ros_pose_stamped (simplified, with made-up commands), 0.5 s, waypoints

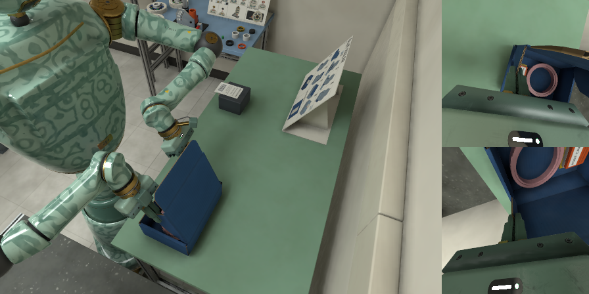R 436 -110 962, 53 3 -85, -1 100 3, 2. L 412 112 958, 53 6 -85, 16 -99 3, 2. Base. Camera 772 -327 1726, -32 54 -78, 87 50 -1
right_pose: {position: {x: 0.4357, y: -0.1097, z: 0.9621}, orientation: {x: -0.001, y: 0.961, z: 0.017, w: 0.276}}
right_gripper: {position: 0.0024}
left_pose: {position: {x: 0.4124, y: 0.1117, z: 0.9581}, orientation: {x: -0.958, y: -0.083, z: -0.275, w: 0.008}}
left_gripper: {position: 0.0024}
base: {forward: 0.0000, left: 0.0000, turn_left: 0.000}

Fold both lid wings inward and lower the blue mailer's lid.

right_pose: {position: {x: 0.4271, y: -0.1127, z: 0.9527}, orientation: {x: 0.003, y: 0.949, z: 0.020, w: 0.314}}
right_gripper: {position: 0.0043}
left_pose: {position: {x: 0.4039, y: 0.1115, z: 0.9490}, orientation: {x: -0.945, y: -0.088, z: -0.316, w: 0.008}}
left_gripper: {position: 0.0036}
base: {forward: 0.0000, left: -0.0002, turn_left: 0.000}
